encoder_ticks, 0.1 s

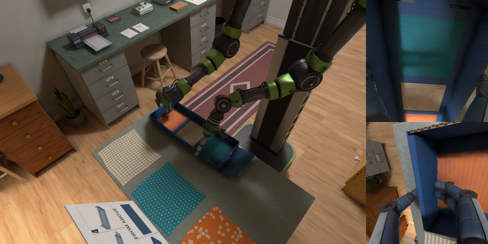R joints 8 16 57 -58 -72 -83, 539 -413 29, 1 -26 -97, -5 97 -26, 24, tips 0 -18 144, 12 23 146, -12 23 146. L joints -38 16 63 -34 -50 -124, 522 -61 30, 2 -1 -100, 100 5 2, 126, tips 0 103 127, 12 -103 128, -12 -102 128. Torso joints 788. Base. Camera 1009 341 950, -40 -50 -77, -72 69 -7
2144,2233,2699,1392,1233,1108,24,0,-18,144,12,23,146,-12,23,146,1619,2226,2760,1667,1481,642,126,0,103,127,12,-103,128,-12,-102,128,788,0,0,2048

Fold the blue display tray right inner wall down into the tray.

2198,2237,2730,1521,1257,1003,19,0,-18,143,12,20,145,-12,19,145,1620,2227,2746,1661,1489,649,126,0,97,131,12,-102,129,-12,-99,131,787,0,0,2048
